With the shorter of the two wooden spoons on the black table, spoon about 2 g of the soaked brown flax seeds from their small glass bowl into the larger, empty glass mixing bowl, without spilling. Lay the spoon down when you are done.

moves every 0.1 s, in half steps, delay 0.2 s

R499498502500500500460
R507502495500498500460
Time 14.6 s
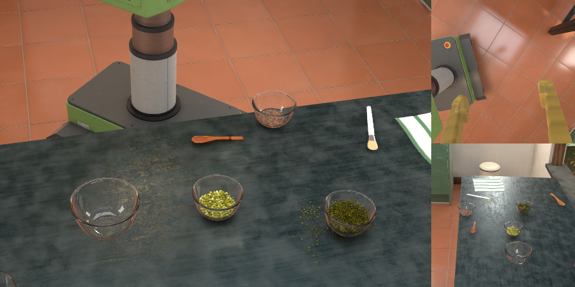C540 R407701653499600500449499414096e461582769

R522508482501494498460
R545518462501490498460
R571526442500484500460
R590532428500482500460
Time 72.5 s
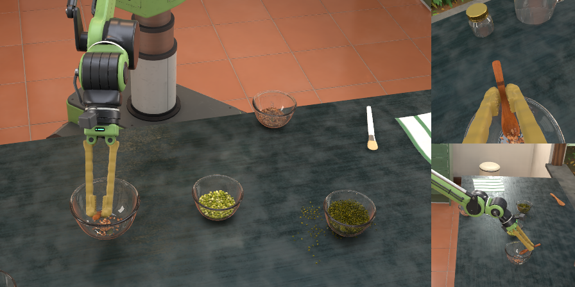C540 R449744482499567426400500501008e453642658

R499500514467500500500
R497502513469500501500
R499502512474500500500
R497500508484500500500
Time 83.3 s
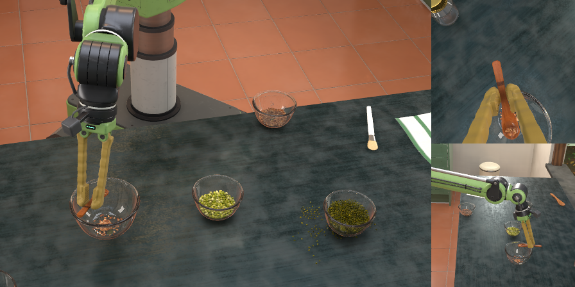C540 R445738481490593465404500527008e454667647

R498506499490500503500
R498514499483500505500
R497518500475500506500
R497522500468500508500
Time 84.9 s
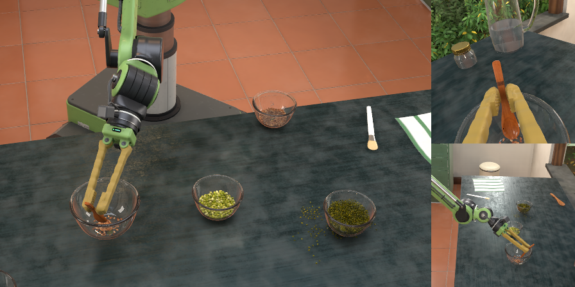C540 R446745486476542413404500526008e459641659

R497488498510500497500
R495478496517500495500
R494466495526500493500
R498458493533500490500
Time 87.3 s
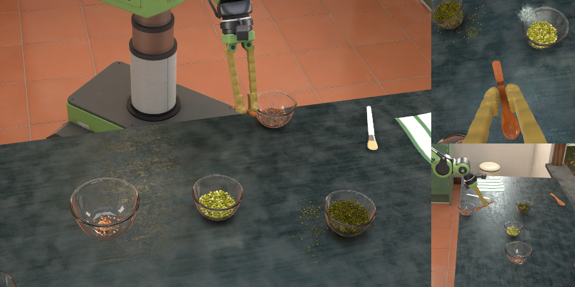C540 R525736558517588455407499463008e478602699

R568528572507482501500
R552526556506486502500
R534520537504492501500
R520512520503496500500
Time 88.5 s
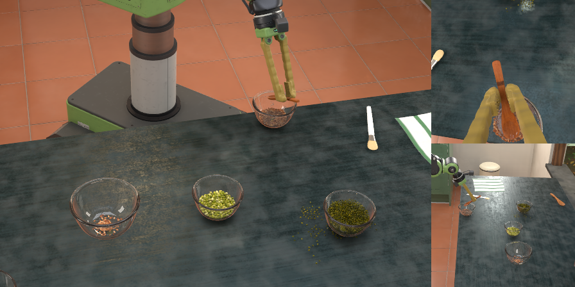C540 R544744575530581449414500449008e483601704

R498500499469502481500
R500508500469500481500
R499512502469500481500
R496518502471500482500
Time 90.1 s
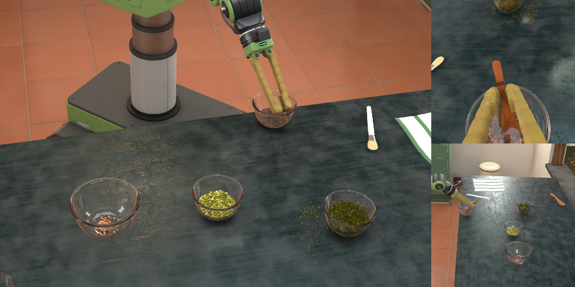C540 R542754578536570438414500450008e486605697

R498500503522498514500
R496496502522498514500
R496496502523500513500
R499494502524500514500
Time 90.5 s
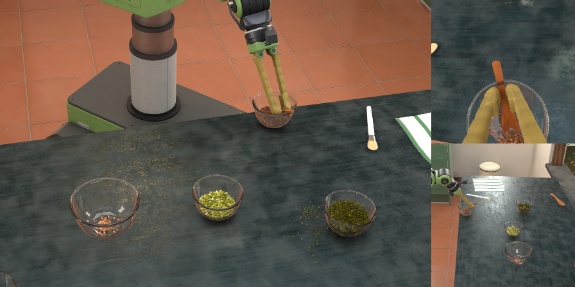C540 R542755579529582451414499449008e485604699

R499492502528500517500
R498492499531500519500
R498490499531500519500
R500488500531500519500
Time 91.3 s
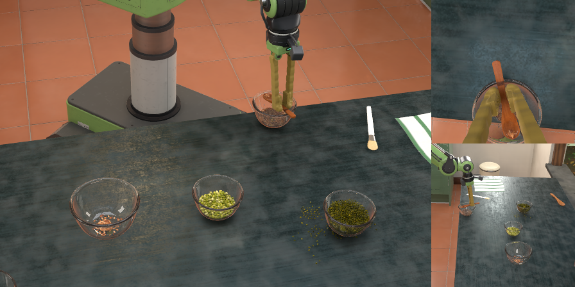C540 R542751578504600492414500449008e491611692

hold
R497496500500500500500
hold
hold
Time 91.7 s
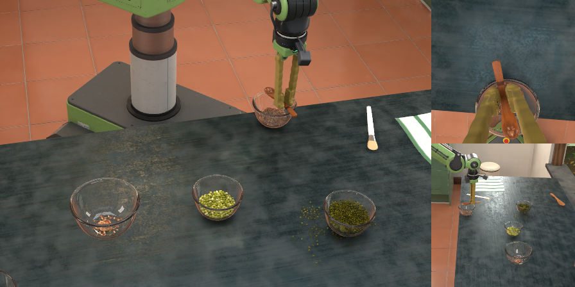C540 R543749578501600499414500449008e492613689

R492494497
R486490489
R473484473
R457480454500502500500
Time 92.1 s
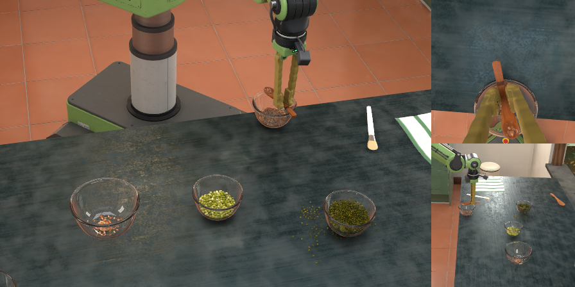C540 R541749576501600499414500449008e491613689

R439480435
R428484420498502499500
R421488413494504498500
R418490410494504498500
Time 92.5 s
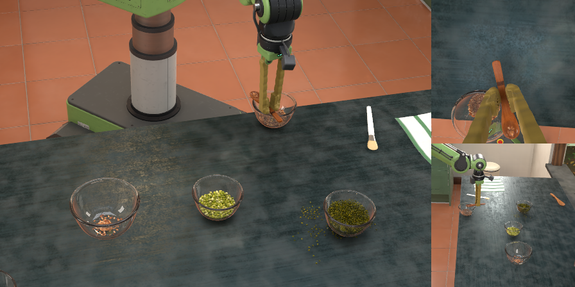C540 R529745563501600499413500450008e486617683

R416492409494502498500
R415494408492502497500
R415492411492504497500
R415490408492504497500
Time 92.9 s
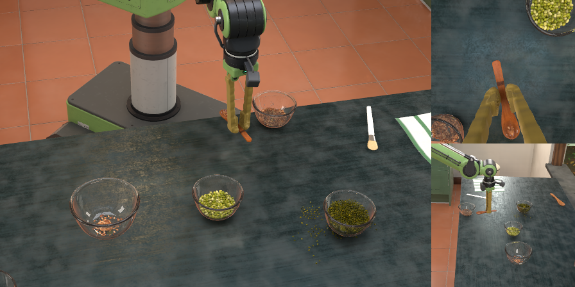C540 R511743543503600495412501452008e479624674

R416492409491502498500
R416492409491502498500
R418492410492504497500
R418492413490504497500
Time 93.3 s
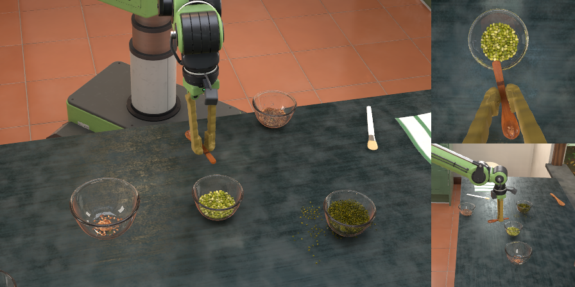C540 R492742523505599491411501454008e471635664

R419492416487502495500
R423490417485502493500
R425490418481504492500
R426488422479504491500
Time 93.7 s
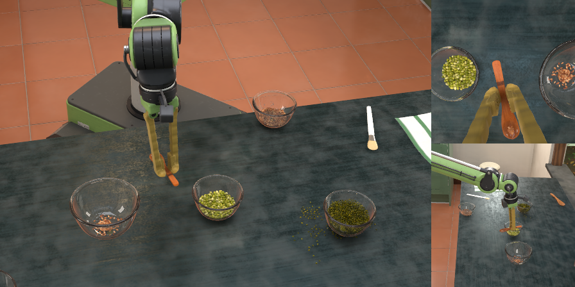C540 R475740504509598484410501456008e462649654

R429488429479502491500
R435492434481502492500
R450492448484502495500
R468496467488502496500
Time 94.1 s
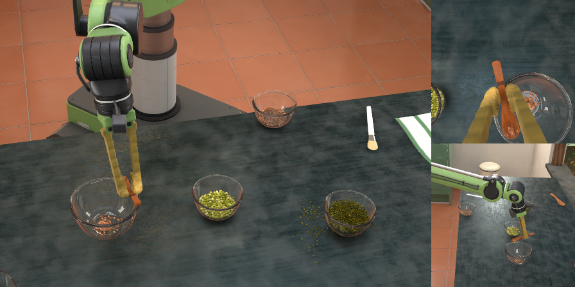C540 R459738487514595471409501458008e453662649

R482496484
hold
hold
hold
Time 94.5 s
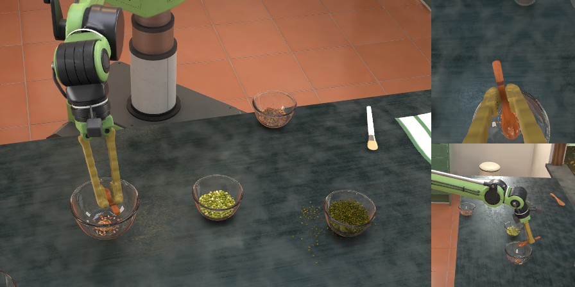C540 R454738482516593466409500458008e451667647

hold
hold
hold
hold
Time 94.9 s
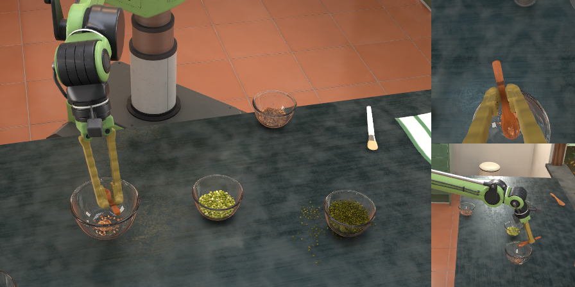C540 R455738483516593466409500458008e451667647

R498502499494500498500
R500508497487500495500
R500516500480500490500
R500524500474500487500
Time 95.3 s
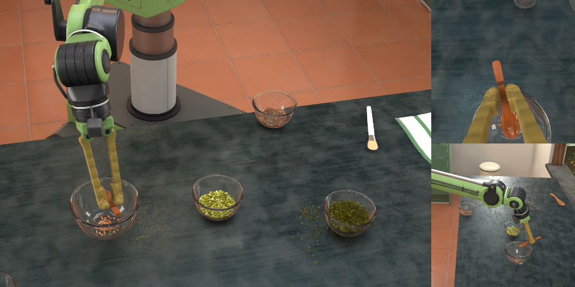C540 R455739482517590461409500458008e450662649

R499522502470500487500
R499518504470500487500
R497510508471500485500
R495502506471500485500
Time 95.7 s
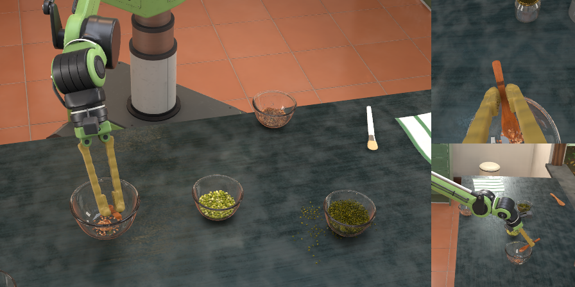C540 R455744483526576441409499459008e448649655

R493498509470500484500
R494500511471498485500
R493502512470498487500
R493502512473500486500
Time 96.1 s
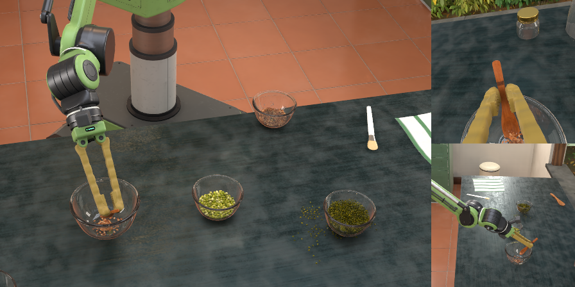C540 R454745485534557425409500458008e445644658

R494500511479500488500
R495500506485500493500
R498500503492500497500
hold
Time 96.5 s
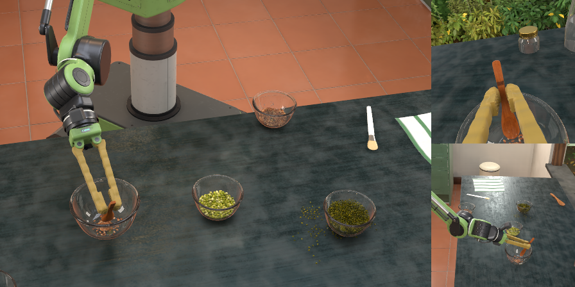C540 R454745486537543418409499459008e443645658

R498492499504498501500
R500484497512498504500
R501472496521500509500
R502462494527500514500
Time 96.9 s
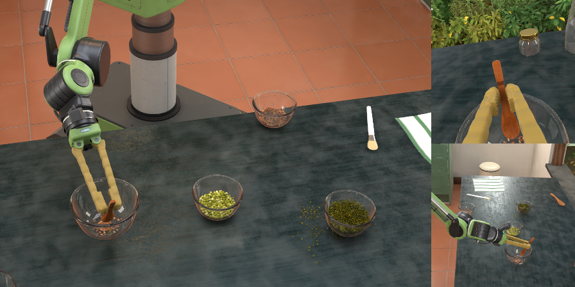C540 R454744486537546420409500458008e443644658

R504458495532500515500
R507458498532500515500
R520466513527492514500
R535476533521484512500
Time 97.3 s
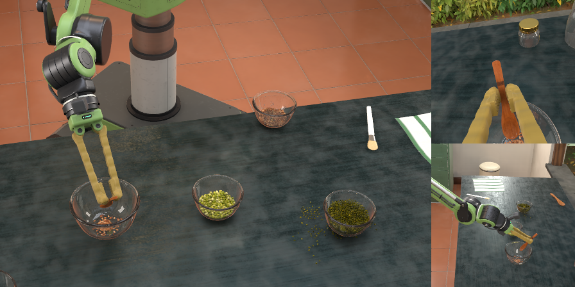C540 R455735485532567433409500458008e446641660

R556488554514476508500
R576496572508468506500
R581502581506464505500
R580502586506462505500
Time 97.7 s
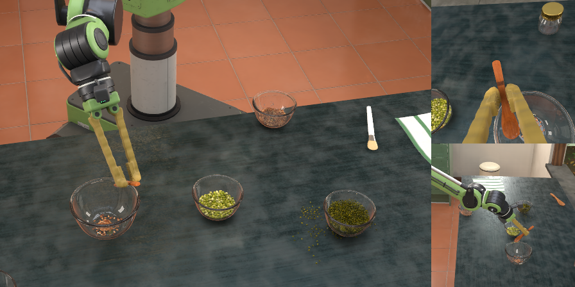C540 R467733495536577447418499443008e451635663

R583502588506460505500
R582502587505460504500
R580504589505460504500
R581502591506462505500
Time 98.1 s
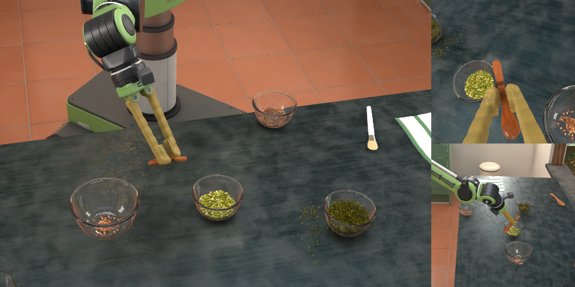C540 R488734516547581463440499420008e456627669

R578502595506462505500
R578502595505460507500
R575504592505460507500
R576504595503462505500
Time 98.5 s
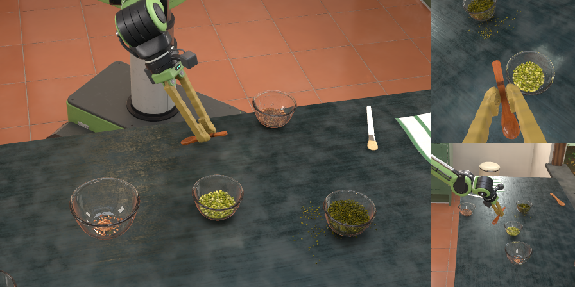C540 R503735534550584478461499408008e462620676

R573502595503462505500
R572502597502460507500
R573504595502460507500
R570502596502462507500
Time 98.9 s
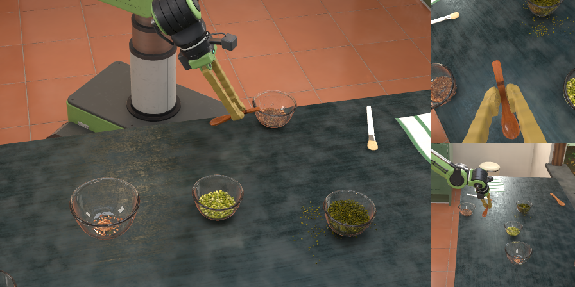C540 R522736557549587495493499400008e469614682

R564506593502462507500
R561512591501464506500
R556520584501468506500
R547524573499472504500
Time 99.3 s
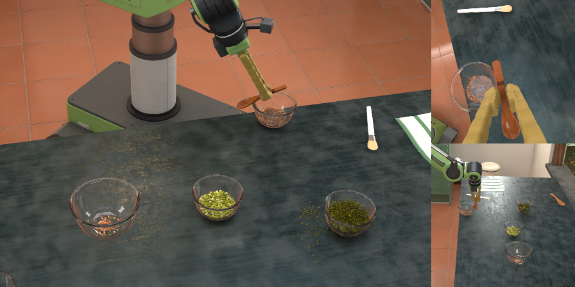C540 R535738574544589507517499401008e476610688

R533520552500478503500
R520512533502486501500
R508504516
R502500504500498500500
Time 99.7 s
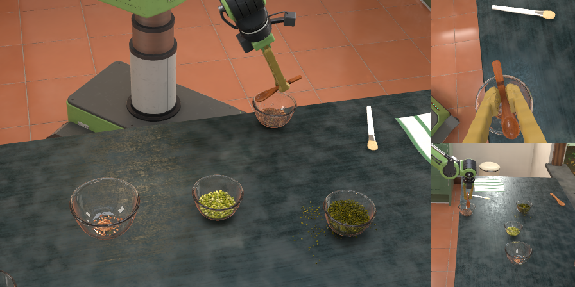C540 R543742586540591513532500405008e481609691

R497498500
hold
R499496502501500498500
R505492504504500488500
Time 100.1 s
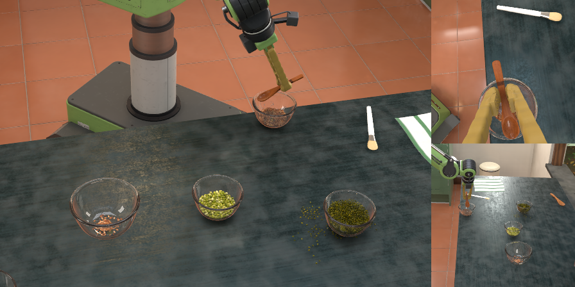C540 R543743587540591514533500406008e481609691

R512488504509500479500
R515484507511500473500
R517484508511500470500
R512490507511500470500
